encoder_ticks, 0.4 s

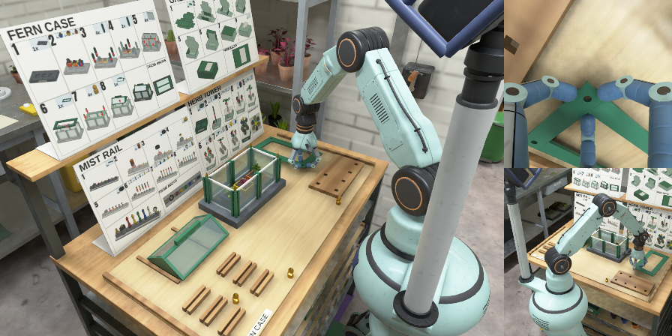R joints 32 41 99 3 41 -43, 429 -271 29, -5 3 -100, 99 15 -4, 33, tips 0 -22 132, 19 9 131, -26 15 133. Torso joints 321. Base. Camera -25 793 810, 44 -69 -57, -84 -54 0
2412,2512,3170,2086,2512,1559,33,0,-22,132,19,9,131,-26,15,133,321,0,0,2048

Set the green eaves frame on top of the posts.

2412,2456,3256,2094,2395,1552,17,0,-8,123,-1,1,117,-3,2,116,321,0,0,2048
